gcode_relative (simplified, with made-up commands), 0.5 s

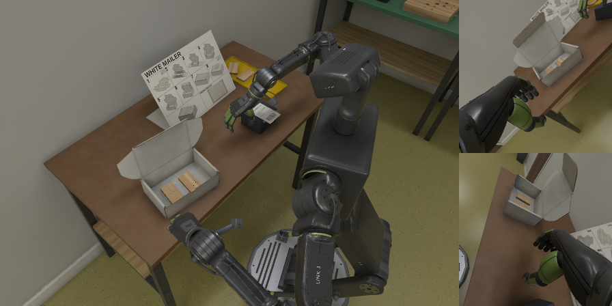R 388 -182 981, 0 0 -100, 74 68 0, 66, tips 15 7 124, 21 87 125, 4 87 125, -13 88 122, -27 89 109. L 354 349 1041, 14 -10 -98, -81 57 -17, 46, tips 15 -16 124, 21 -77 125, 4 -77 125, -13 -78 121, -27 -79 109. Base. Camera 66 769 1984, 24 -61 -76, -93 -36 0

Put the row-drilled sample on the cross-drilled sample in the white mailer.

T1 G91 G1 X-21.5 Y-117.7 Z0.2 A0.1 B-0.1 C-9.4 S66.1
T2 G91 G1 X-0.4 Y-0.3 Z0.3
